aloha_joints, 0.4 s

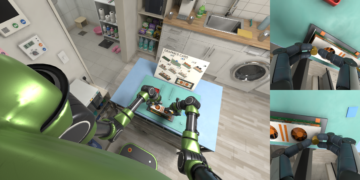R joints -8 12 77 39 -92 86, 518 -89 77, 0 -1 -100, 22 -98 1, 13, tips 0 -17 127, 12 14 130, -12 12 130. L joints -11 6 84 34 -69 118, 520 76 76, -1 1 -100, 40 -92 -1, 15, tips 0 16 129, 12 -15 130, -12 -17 130. Torso joints 825. Base. Camera 95 31 956, 47 24 -85, 46 -89 0
[-0.200, 0.104, 1.468, 0.589, -1.201, 2.067, 0.12, 0.000, 0.016, 0.129, 0.012, -0.015, 0.130, -0.012, -0.017, 0.130, -0.143, 0.209, 1.339, 0.688, -1.602, 1.501, 0.10, 0.000, -0.017, 0.127, 0.012, 0.014, 0.130, -0.012, 0.012, 0.130, 0.825, 0.000, 0.000, 0.000]

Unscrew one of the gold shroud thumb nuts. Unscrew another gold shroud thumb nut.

[-0.186, 0.301, 1.206, 0.635, -1.805, 1.172, 0.11, 0.000, 0.016, 0.129, 0.012, -0.015, 0.130, -0.012, -0.016, 0.130, -0.215, 0.039, 1.549, 0.386, -0.994, 2.514, 0.09, 0.000, -0.017, 0.128, 0.012, 0.012, 0.130, -0.012, 0.011, 0.130, 0.825, 0.000, 0.000, 0.000]
